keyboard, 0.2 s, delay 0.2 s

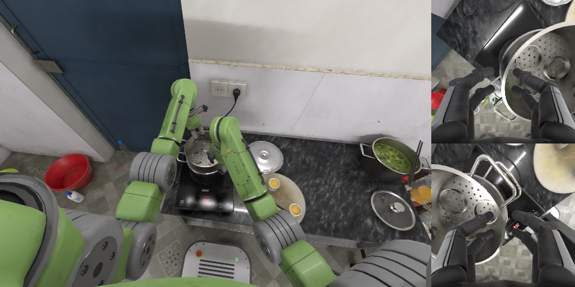R 16 665 348, -5 100 9, 63 10 -77, 31, tips 18 -24 147, 18 24 146, -18 24 147, -18 -24 146. L -98 665 488, 5 100 -5, 63 -7 -78, 31, tips 18 24 147, 18 -24 147, -18 -23 146, -18 24 147. Base. Camera 1663, 0 83 56, 100 0 0

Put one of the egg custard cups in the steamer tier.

R> r16 L> r16
